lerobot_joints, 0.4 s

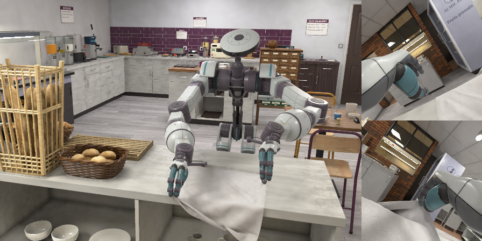R joints 100 12 -79 34 -19 -21 97, 1185 -124 958, 72 1 -70, 70 1 72, 0, tips 22 55 150, 30 68 153, 6 69 153. L joints 106 33 -83 67 17 -36 71, 1095 208 1029, 59 1 -81, -81 0 -59, 50, tips 21 -23 153, 30 -93 155, 6 -93 154. Torso joints 440. Camera 2396 191 1599, -94 -23 -27, -24 97 1
{"right_j1.pos": 100.5, "right_j2.pos": 11.8, "right_j3.pos": -78.9, "right_j4.pos": 33.7, "right_j5.pos": -19.4, "right_j6.pos": -20.8, "right_j7.pos": 97.2, "right_grip.pos": 0, "right_thumb_x.pos": 21.5, "right_thumb_y.pos": 55.0, "right_thumb_z.pos": 150.2, "right_index_x.pos": 29.8, "right_index_y.pos": 67.8, "right_index_z.pos": 152.8, "right_middle_x.pos": 6.3, "right_middle_y.pos": 69.1, "right_middle_z.pos": 152.9, "left_j1.pos": 106.4, "left_j2.pos": 33.2, "left_j3.pos": -83.4, "left_j4.pos": 67.3, "left_j5.pos": 16.7, "left_j6.pos": -36.4, "left_j7.pos": 70.5, "left_grip.pos": 42, "left_thumb_x.pos": 21.4, "left_thumb_y.pos": -23.0, "left_thumb_z.pos": 153.1, "left_index_x.pos": 30.0, "left_index_y.pos": -93.3, "left_index_z.pos": 154.5, "left_middle_x.pos": 5.6, "left_middle_y.pos": -93.3, "left_middle_z.pos": 154.3, "t1.pos": 439.6}

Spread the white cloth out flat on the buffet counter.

{"right_j1.pos": 100.6, "right_j2.pos": 12.0, "right_j3.pos": -78.9, "right_j4.pos": 33.9, "right_j5.pos": -19.2, "right_j6.pos": -20.9, "right_j7.pos": 97.0, "right_grip.pos": 0, "right_thumb_x.pos": 23.5, "right_thumb_y.pos": 63.9, "right_thumb_z.pos": 146.9, "right_index_x.pos": 29.4, "right_index_y.pos": 60.6, "right_index_z.pos": 150.0, "right_middle_x.pos": 6.1, "right_middle_y.pos": 66.5, "right_middle_z.pos": 151.6, "left_j1.pos": 113.5, "left_j2.pos": 40.9, "left_j3.pos": -88.1, "left_j4.pos": 82.2, "left_j5.pos": 42.7, "left_j6.pos": -50.5, "left_j7.pos": 57.7, "left_grip.pos": 42, "left_thumb_x.pos": 21.5, "left_thumb_y.pos": -22.5, "left_thumb_z.pos": 152.9, "left_index_x.pos": 29.9, "left_index_y.pos": -93.3, "left_index_z.pos": 154.5, "left_middle_x.pos": 5.6, "left_middle_y.pos": -93.4, "left_middle_z.pos": 155.0, "t1.pos": 438.3}
